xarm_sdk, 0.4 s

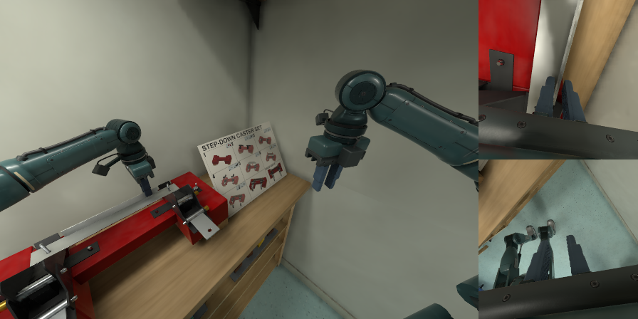R 350 -299 270, 1 0 -100, 0 -100 0, 26. L 587 166 154, 0 1 -100, 86 51 0, 13. Base. Head -15 31. Camera 116 -24 518, 83 -23 -52, -27 -96 0
right.set_servo_cartesian([350.3, -299.1, 270.4, -179.8, -0.5, 0.1])
right.set_gripper_position(198)
left.set_servo_cartesian([586.5, 166.3, 154.4, -179.9, -0.4, 120.8])
left.set_gripper_position(100)
base.move(0.0, 0.0, 0.0)
head.move(-15.4, 31.0)

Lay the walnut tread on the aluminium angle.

left.set_servo_cartesian([586.4, 166.4, 161.3, -179.9, -0.5, 120.8])
left.set_gripper_position(135)
base.move(-0.2, -0.1, 0.0)
